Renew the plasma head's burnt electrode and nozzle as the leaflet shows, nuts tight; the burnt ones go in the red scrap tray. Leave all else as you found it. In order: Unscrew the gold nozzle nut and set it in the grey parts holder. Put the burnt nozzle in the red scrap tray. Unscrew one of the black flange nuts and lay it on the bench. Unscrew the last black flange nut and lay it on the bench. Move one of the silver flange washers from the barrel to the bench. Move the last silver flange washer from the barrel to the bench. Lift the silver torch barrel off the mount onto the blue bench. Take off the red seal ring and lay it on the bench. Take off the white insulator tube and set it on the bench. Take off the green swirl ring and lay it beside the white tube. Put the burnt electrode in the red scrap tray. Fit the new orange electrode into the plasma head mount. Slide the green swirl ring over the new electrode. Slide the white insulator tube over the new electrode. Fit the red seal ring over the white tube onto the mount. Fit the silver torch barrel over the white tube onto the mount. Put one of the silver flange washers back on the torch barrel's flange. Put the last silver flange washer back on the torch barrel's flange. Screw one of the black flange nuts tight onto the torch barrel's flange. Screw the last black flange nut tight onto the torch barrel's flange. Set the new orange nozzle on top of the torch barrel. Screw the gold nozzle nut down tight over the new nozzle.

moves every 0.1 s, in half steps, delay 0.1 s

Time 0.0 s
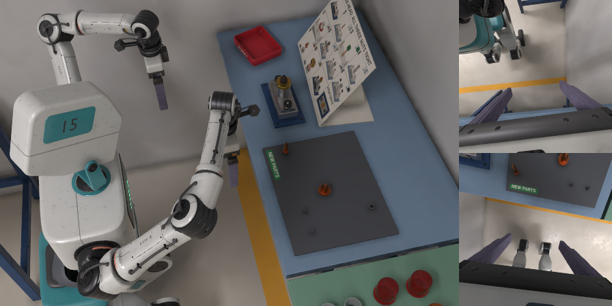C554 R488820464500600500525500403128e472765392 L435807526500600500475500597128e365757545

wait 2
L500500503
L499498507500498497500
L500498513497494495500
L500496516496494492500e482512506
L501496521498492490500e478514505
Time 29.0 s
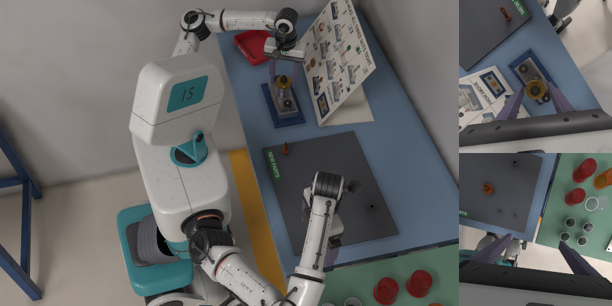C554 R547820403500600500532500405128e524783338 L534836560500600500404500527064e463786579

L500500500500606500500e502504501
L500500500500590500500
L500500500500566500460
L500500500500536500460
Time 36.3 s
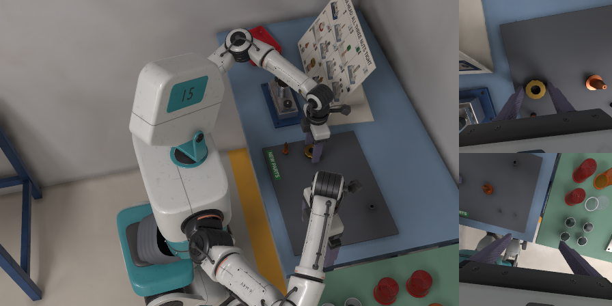C554 R547820403500600500532500405128e524783338 L555859503500600500521500402064e499784552

L483434543
L476436561
L473442571500500500500
L472446575
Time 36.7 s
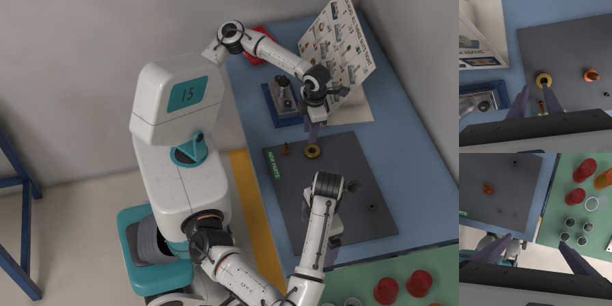C554 R547820403500600500532500405128e524783338 L552844512500600500521500402036e492779557

L472446575
L472446575
L474446577e456486526
L474448577e457486521
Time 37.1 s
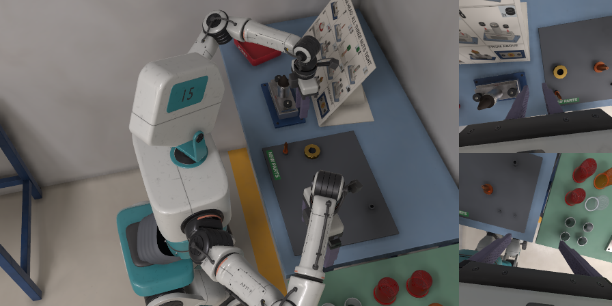C554 R547820403500600500532500405128e524783338 L546832528501600500520500402036e481776566

L471452577
L470466581
L469482586
L471508582
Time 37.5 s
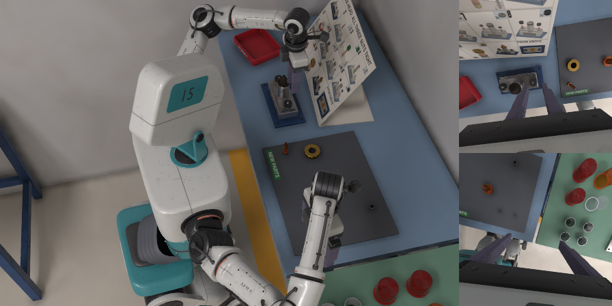C554 R547820403500600500532500405128e524783338 L540823543501600500520500402036e471775571

L476528571
L484544541
L494550513
L500542500
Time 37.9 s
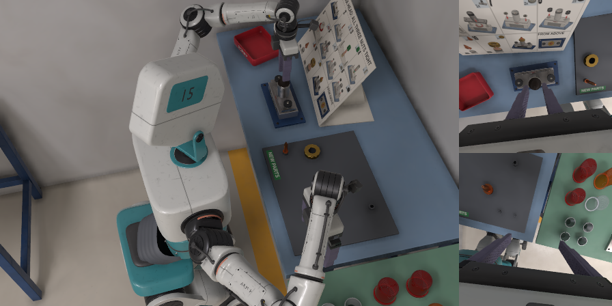C554 R547820403500600500532500405128e524783338 L534827560500600500520500402036e463781577

L501528498
L500514500
hold
hold
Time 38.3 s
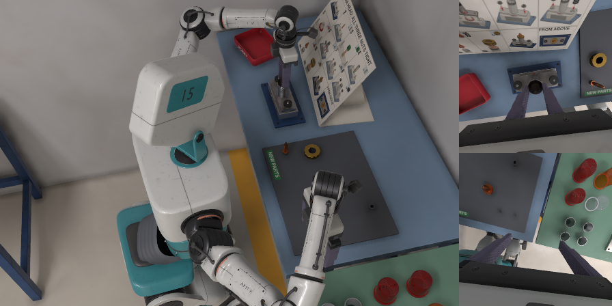C554 R547820403500600500532500405128e524783338 L534834560500600500520500402036e463783578

L500500500500500500464
hold
hold
hold
hold
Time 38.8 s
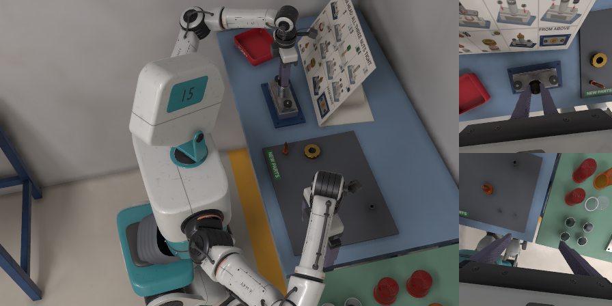C554 R547820403500600500532500405128e524783338 L534834560500600500520500402023e463783578

hold
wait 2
L500486500e501488496
L499472504e499484494
L489466530e489490501
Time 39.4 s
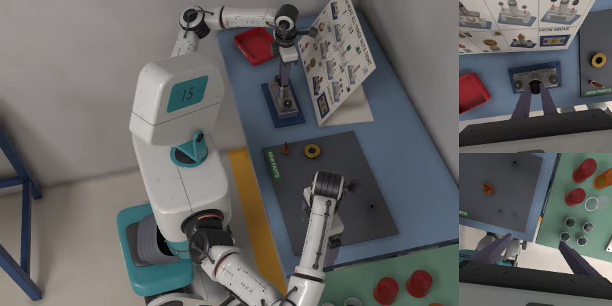C554 R547820403500600500532500405128e524783338 L534832560500600500521500402023e463782578

L479468560e476498507
L473486581
L469506591
L467518594
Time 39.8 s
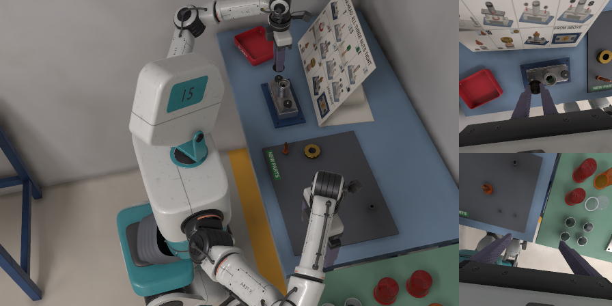C554 R547820403500600500532500405128e524783338 L529827574500600500520500402023e458782579

L467522594
L467522594
L468522596
L468522596
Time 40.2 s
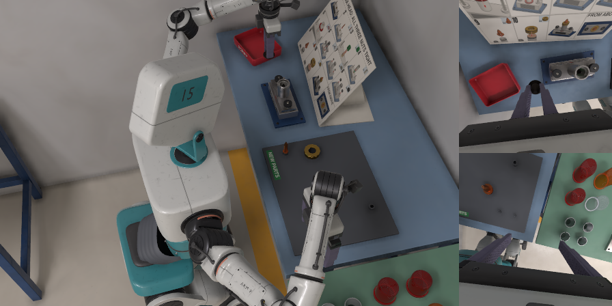C554 R547820403500600500532500405128e524783338 L521832595500600499520499402023e452787582

L467522594e489506504
L467520594
L468520593
L468522593
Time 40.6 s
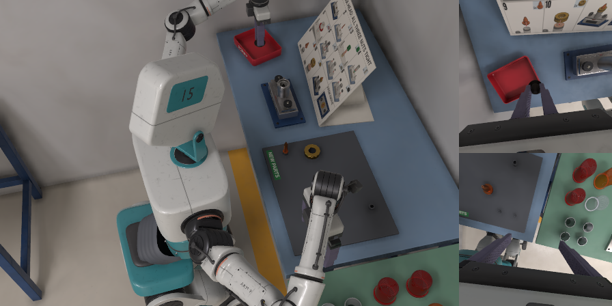C554 R547820403500600500532500405128e524783338 L514837616500600499520499402023e449790583

L471524590
L477532572
L485538550
L494530526
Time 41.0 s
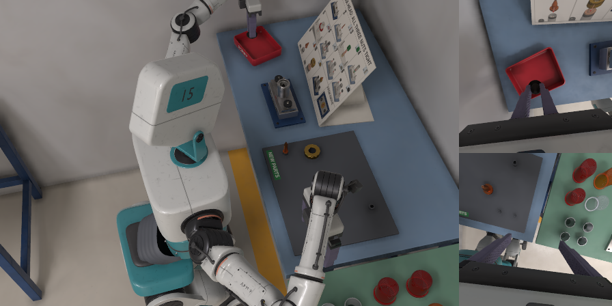C554 R547820403500600500532500405128e524783338 L508843633500600499521499402023e453792583

L499520507
L503510500
hold
L501500498
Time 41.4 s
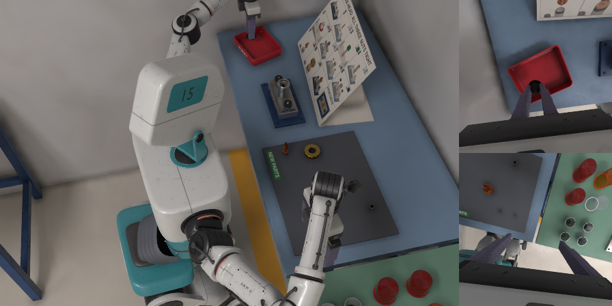C554 R547820403500600500532500405128e524783338 L507847635500600500521500402023e454794584

hold
hold
L507506501
L514516501
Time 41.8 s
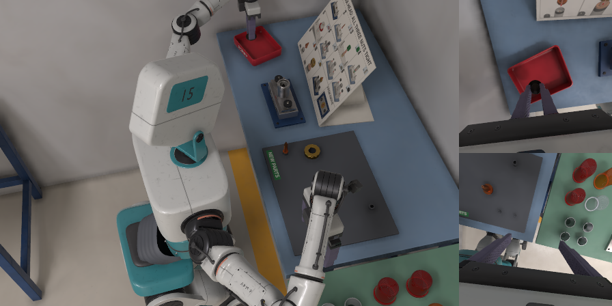C554 R547820403500600500532500405128e524783338 L507848635500600500521500402023e454794584

L513532500
L503544500
L499540502
L500528500500500500513
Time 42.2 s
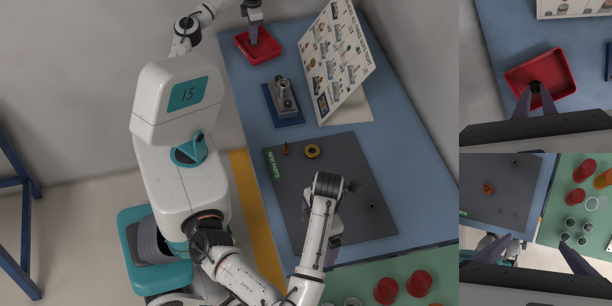C554 R547820403500600500532500405128e524783338 L509855635499600500520500402023e455796584

hold
L500502500
hold
hold
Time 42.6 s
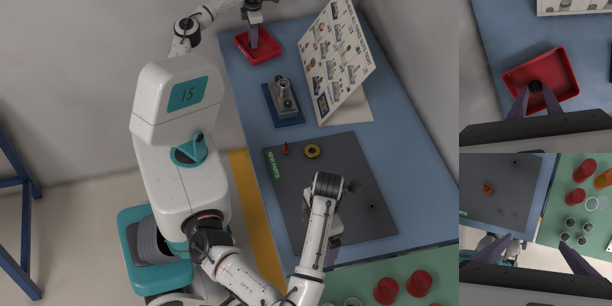C554 R547820403500600500532500405128e524783338 L509858635500600500520500402036e454798584

hold
L498488499
L500474500
L500460500
L502452494500504500500
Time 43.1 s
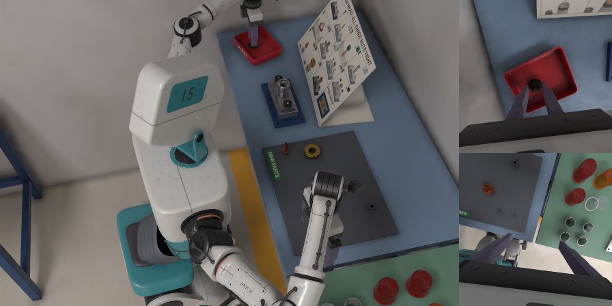C554 R547820403500600500532500405128e524783338 L509854635500600500520500402036e455797584

L511446465500532500500
L520446431500560500500
L527458411500572500500e472482503
L529470402499576502500e477486499
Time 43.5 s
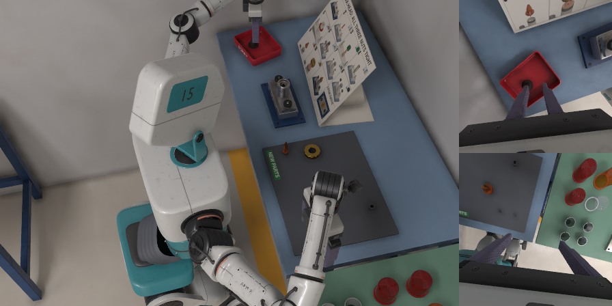C554 R547820403500600500532500405128e524783338 L513842625500600501490501400036e452793584

L530476398499576502500e490490500
L531476396497574500500
L531476396497574500500
L531476396497576500500
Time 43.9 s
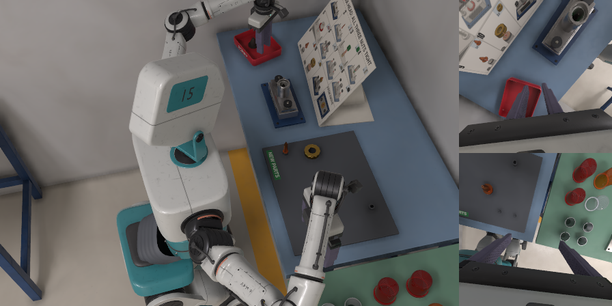C554 R547820403500600500532500405128e524783338 L519837603500600501438501421036e449790584

L532476394497576500500
L531478396499576502500
L531480396499574502500e531480487
L532484394497574500500e537476484
